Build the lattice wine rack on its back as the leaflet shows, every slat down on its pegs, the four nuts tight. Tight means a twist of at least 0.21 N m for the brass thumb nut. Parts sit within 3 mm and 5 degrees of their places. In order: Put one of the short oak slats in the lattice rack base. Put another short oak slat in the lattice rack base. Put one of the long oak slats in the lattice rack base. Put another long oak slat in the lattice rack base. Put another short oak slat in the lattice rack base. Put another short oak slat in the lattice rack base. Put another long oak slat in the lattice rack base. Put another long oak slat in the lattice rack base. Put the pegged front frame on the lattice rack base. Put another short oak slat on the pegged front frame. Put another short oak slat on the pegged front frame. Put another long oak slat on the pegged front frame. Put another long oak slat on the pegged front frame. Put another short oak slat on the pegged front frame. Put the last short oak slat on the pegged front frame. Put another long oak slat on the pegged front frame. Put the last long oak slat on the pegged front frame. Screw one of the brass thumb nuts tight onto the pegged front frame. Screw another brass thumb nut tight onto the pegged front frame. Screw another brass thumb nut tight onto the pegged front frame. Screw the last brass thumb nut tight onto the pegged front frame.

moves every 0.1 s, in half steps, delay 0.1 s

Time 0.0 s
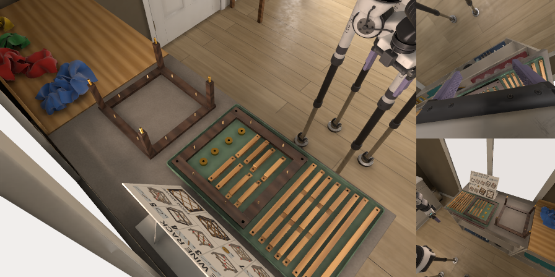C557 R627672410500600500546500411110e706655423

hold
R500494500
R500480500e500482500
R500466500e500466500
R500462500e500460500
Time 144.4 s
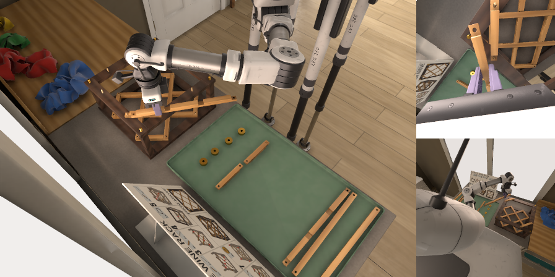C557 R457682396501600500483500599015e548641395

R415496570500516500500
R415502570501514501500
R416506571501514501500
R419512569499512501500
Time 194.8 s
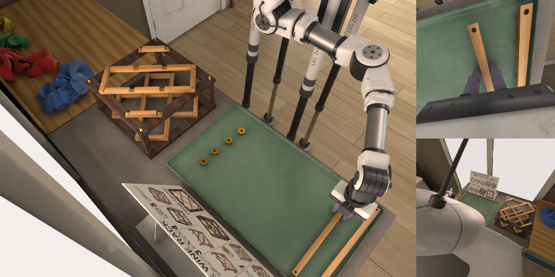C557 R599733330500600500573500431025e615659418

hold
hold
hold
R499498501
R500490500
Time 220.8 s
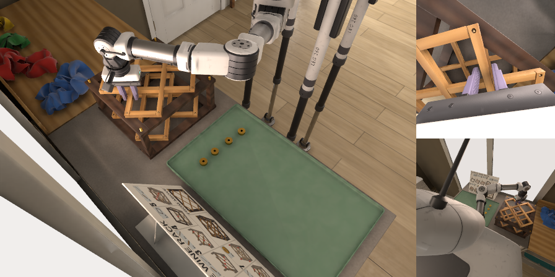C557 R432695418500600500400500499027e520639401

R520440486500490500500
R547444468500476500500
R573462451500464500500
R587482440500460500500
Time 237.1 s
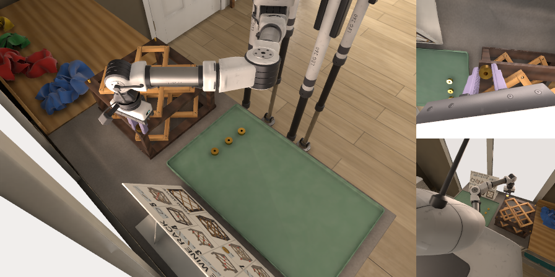C557 R444694385500600500416500554026e534643396

R503502500500618500500
R503502500499618499500
R503500500499620499500
R501500499500620500500
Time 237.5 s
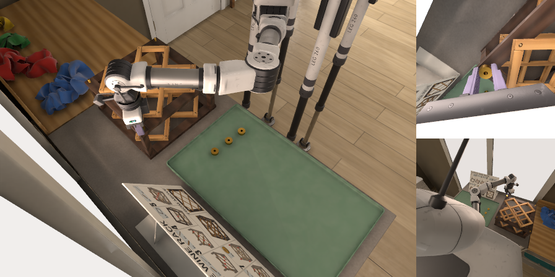C557 R445694385500600500490500599025e534646396

R503500497500618500500e500516497
R503502497499618499500
R501502499500618500500
R501502499500620500500
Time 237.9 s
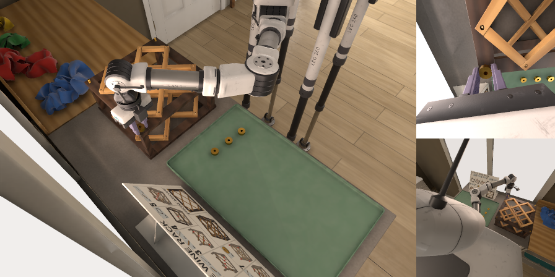C557 R445694385500600500571500570025e534649395

R500502497500620500500
R500502497500618500500
R500502497499618501500
R500502497499620501500
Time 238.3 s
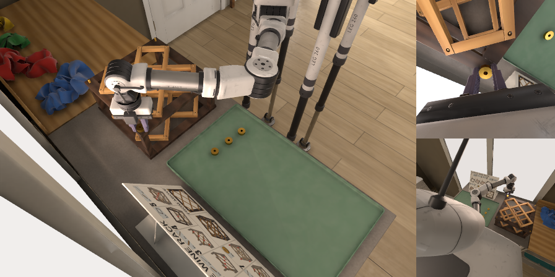C557 R445694385500600500599500488025e533650395

R500502497500620500500
R500502497500618500500
R500502497500592500515
R500502497500544500510
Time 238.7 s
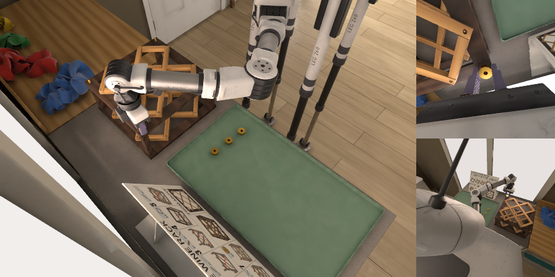C557 R445694385500600500552500415025e533651395

hold
R500502497500500500500
R500500500
hold
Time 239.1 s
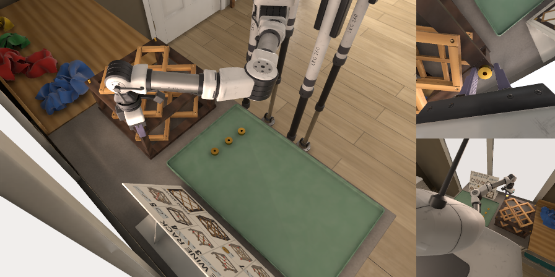C557 R445695384500600500535500406035e533652395

hold
hold
R500500500500450500500
R500500500500400500500e500500500
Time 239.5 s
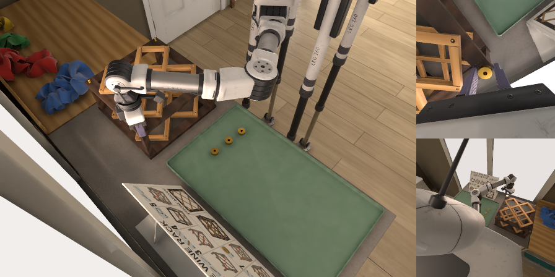C557 R445695384500600500539500408035e533652395

R500500500500382500500
R499500501500382500500
R500498500500382500500
R500500500500382500500
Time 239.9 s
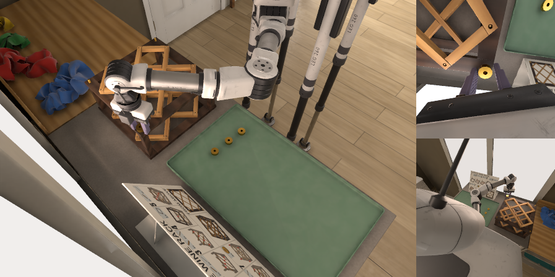C557 R445694385500600500596500471035e533651395

R500500500500380500500
R500500500500380500500
R500500500500382500500e500498500
R500500500500382500500
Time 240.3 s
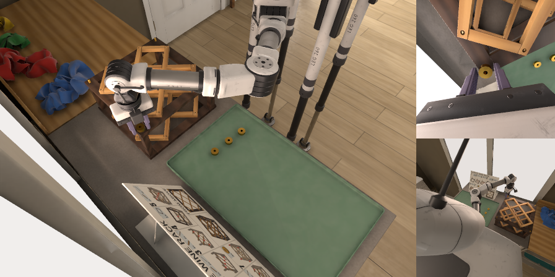C557 R445694385500600500582500557035e534649395

R499500501500380500500
R500500500500380500500
R500500500500382500500
R500498500500382500500
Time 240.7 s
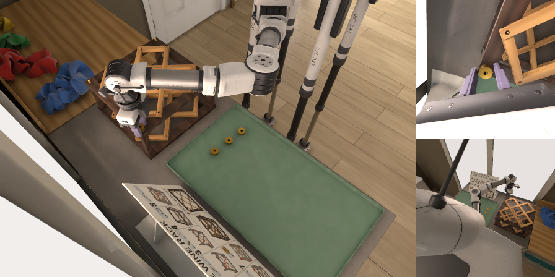C557 R445694385500600500507500600035e534647396

R500500500500380500500
R500500500500380500500
R500500500500382500500
R500500500500382500500
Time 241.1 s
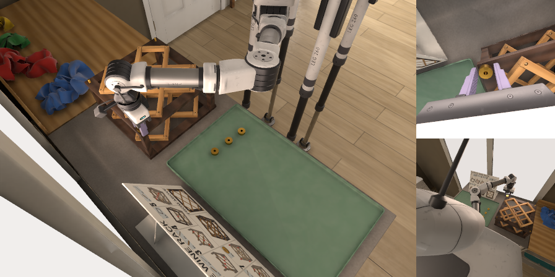C557 R445694385500600500426500567035e534644396

R500498500500382500500
R500498500499382499500e500490503
R500500500499380499500
R499500501500380500500
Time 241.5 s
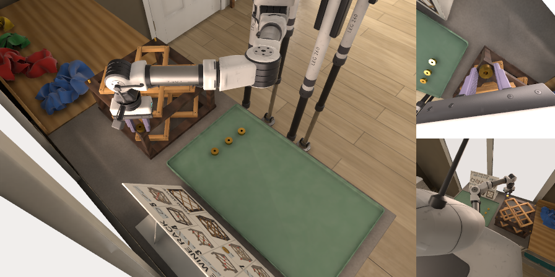C557 R445694385500600500401500485035e534641397

R500498500500382500500
R501498499500390500465
R500498500500430500500
hold
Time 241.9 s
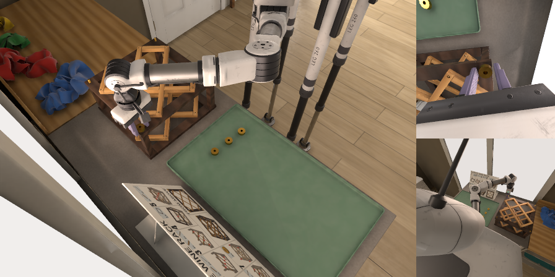C557 R445694384500600500445500417034e534638398

hold
R500500500500508500500
R500502500500550500500
R499502499500594500500
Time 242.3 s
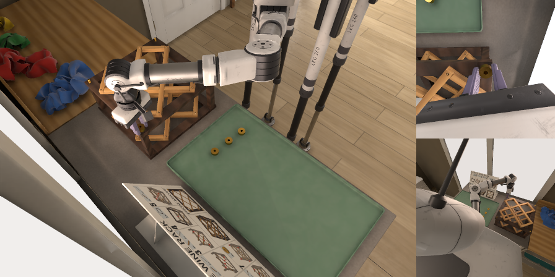C557 R445694385500600500443500418026e534637398

R499504499500614500500
R500504500500618500500
R500504500500620500500
R501504501500620500500
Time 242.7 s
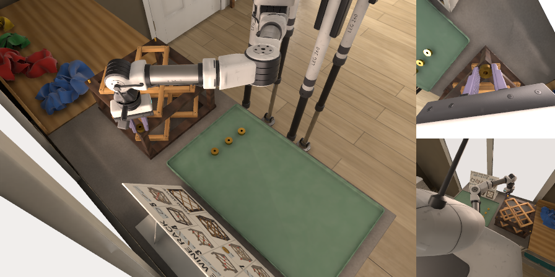C557 R445694385500600500401500489026e534640397

R503504500500620500500
R503504500501620499500
R503504500501618499500
R503502500500618500500
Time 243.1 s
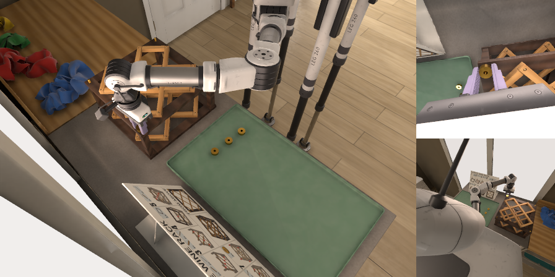C557 R445694385500600500430500572026e534644396

R503502500500618500500
R503502500500620500500
R503504500499620499500
R501504499499618499500e497518497
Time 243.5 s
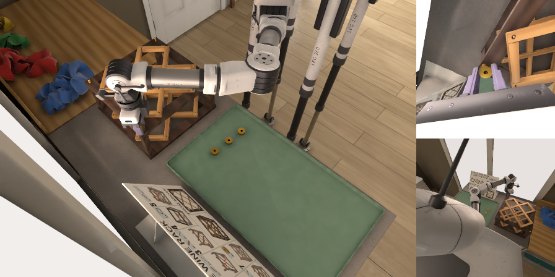C557 R445694385499600500512500599025e534646396

R501504499500618500500
R501504499500620500500
R501504499499620499500
R500504500499618499500
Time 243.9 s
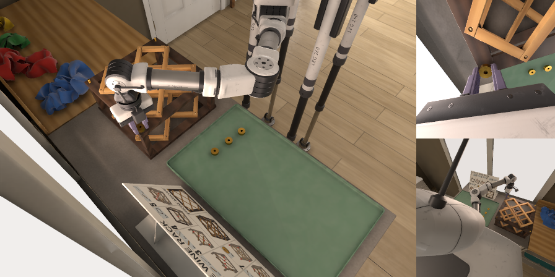C557 R445694385500600500585500552025e534649395

R500502500500618500500
R500502500500620500500
R500502500500620500500
R500502500500618500500
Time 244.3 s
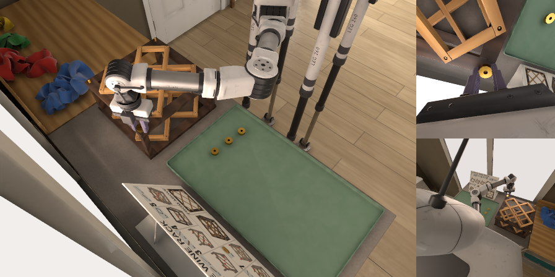C557 R445694385500600500594500466025e533650395

R500502500500618500500
R501502499500612500515
R501502499500570500510
R500502500500524500500
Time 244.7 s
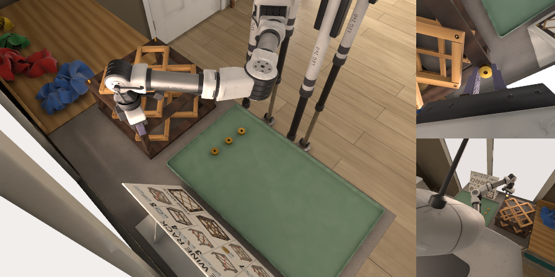C557 R445694385500600500539500408025e533652395

R500502500
hold
hold
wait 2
R500500500500450500500
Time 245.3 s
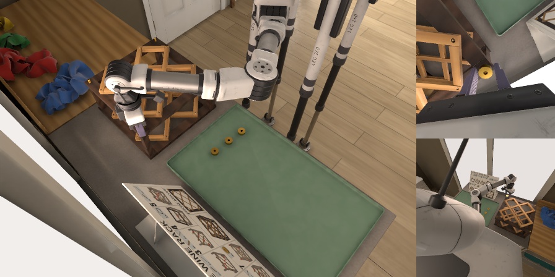C557 R445695385500600500535500406035e533652395

R500500500500400500500
R500500500500384500500e500500500
R500500500500382500500
R500500500500380500500
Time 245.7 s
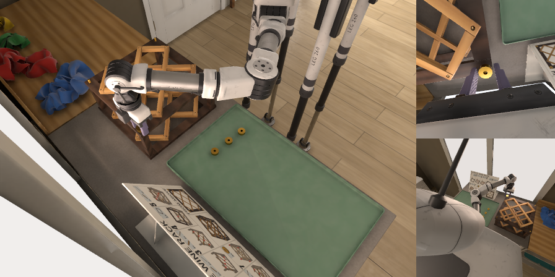C557 R445694385500600500581500441035e533651395

R500498500500380500500
R500500500500382500500
R500500500500382500500
R500500500500382500500
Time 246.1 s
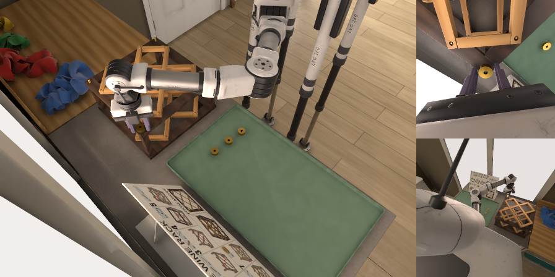C557 R445694385500600500596500527035e533650395

R500500500500380500500
R500500500500380500500
R500500500500382500500e500498500
R500500500500382500500
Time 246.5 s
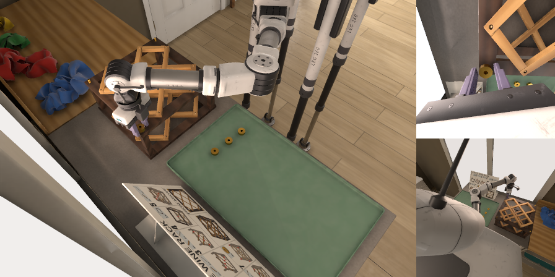C557 R445694385500600500539500592035e534647396

R500500500500380500500
R500498500500380500500
R500498500500382500500
R500500500500382500500
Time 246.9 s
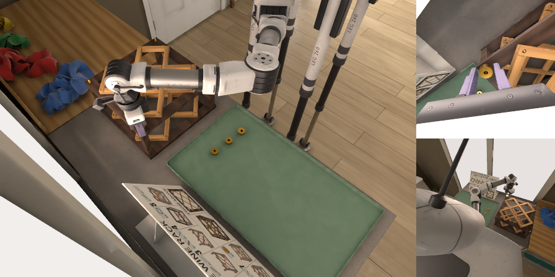C557 R445694385500600500452500588035e534646396

R500500500500382500500
R500498500500382500500
R500498500500380500500
R500500500500380500500
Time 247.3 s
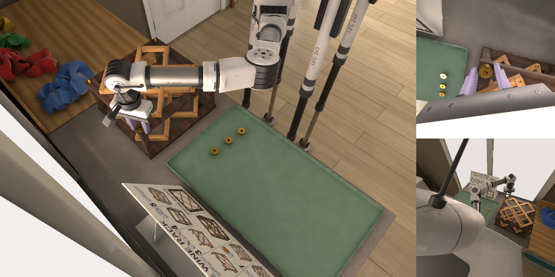C557 R445694385500600500402500518035e534642396

R500500500500382500500
R501500499500382500500
R501500499500388500465e500488503
R500498500500430500500
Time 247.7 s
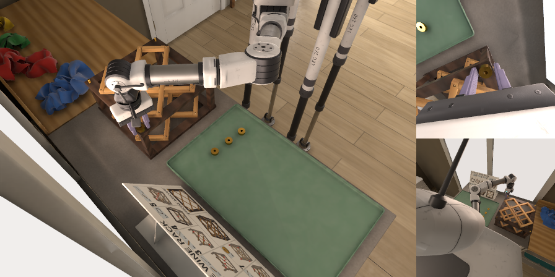C557 R445694384500600500425500434035e534639397

hold
hold
R500500500500500500500
hold
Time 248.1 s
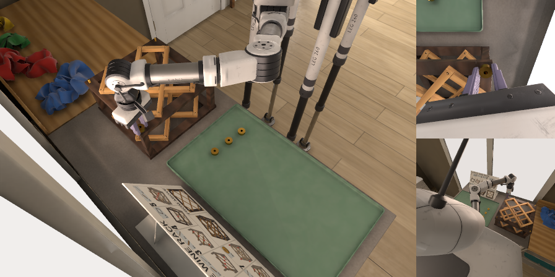C557 R445694384500600500448500414026e535638398

R500502500500508500500
R500502500500550500500
R500502500500594500500
R501504501500616500500
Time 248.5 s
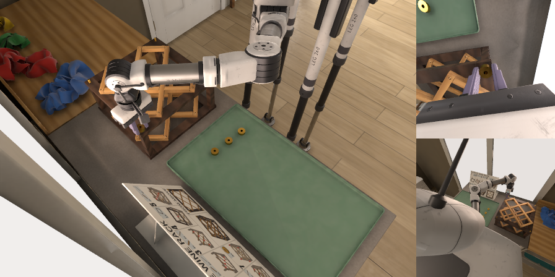C557 R445694384500600500428500430026e534638397

R500504503500620500500
R500504503500620500500
R501504501500620500500
R501504501500620500500
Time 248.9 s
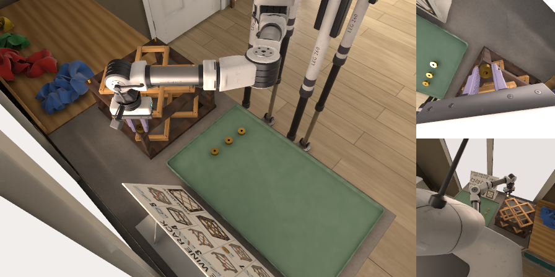C557 R445694384500600500401500512026e534642397

R501504501500620500500
R501502501500620500500
R501502501499620499500
R501502501499620499500
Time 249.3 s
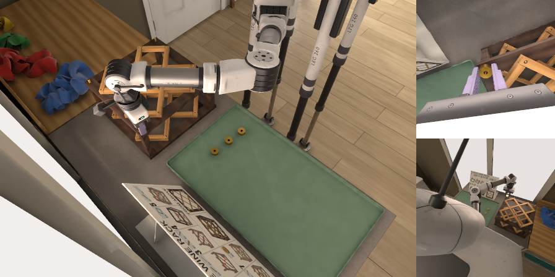C557 R444694385499600500447500585026e534645396

R503502500500618500500
R503502500501618499500
R503502500499620499500
R503502500499620499500e497518497
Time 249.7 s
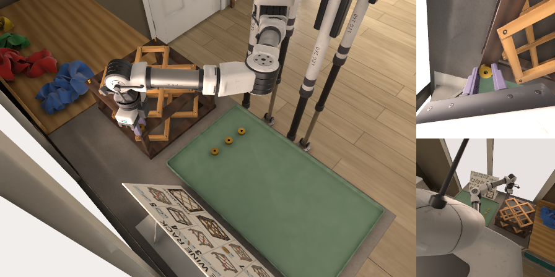C557 R444694385500600500533500594026e534647396

R501502499500620500500
R501502499500620500500
R501502499499620499500
R501504499499618499500
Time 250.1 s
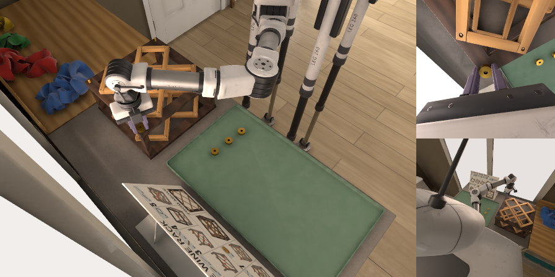C557 R445694385500600500595500532026e533650395

R501504499500618500500
R501504499500620500500
R501504499500620500500
R500504497500618500500
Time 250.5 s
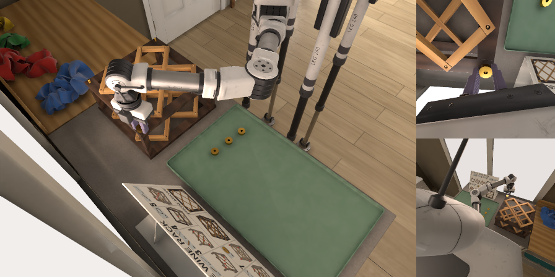C557 R445694385500600500584500446026e533651395

R499504499499610499514
R499504499500570500509
hold
R500502500500504500500
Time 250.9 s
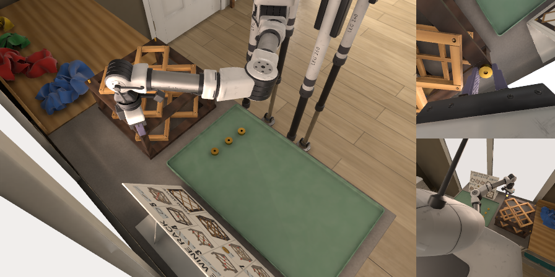C557 R445694385500600500535500406036e533652395

hold
hold
hold
hold
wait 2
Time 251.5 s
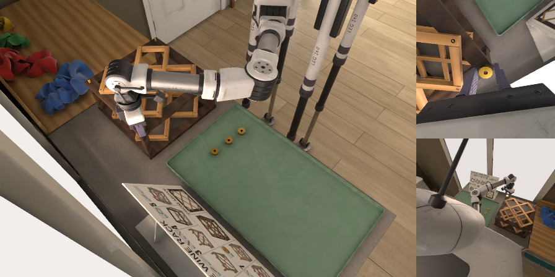C557 R445694385500600500534500406035e533652395

R500500500500450500500
R499500499500400500500
R499500499500382500500e497502500
R500500500500380500500
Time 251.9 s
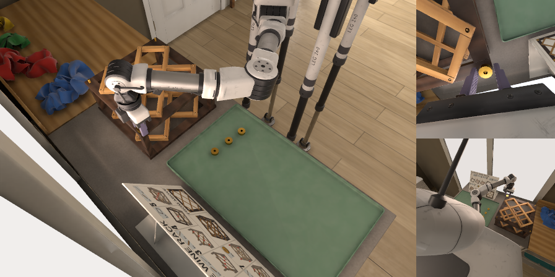C557 R445694385500600500574500432035e533651395

R500500500500380500500
R501498499500382500500
R501500501500382500500
R501502501500380500500
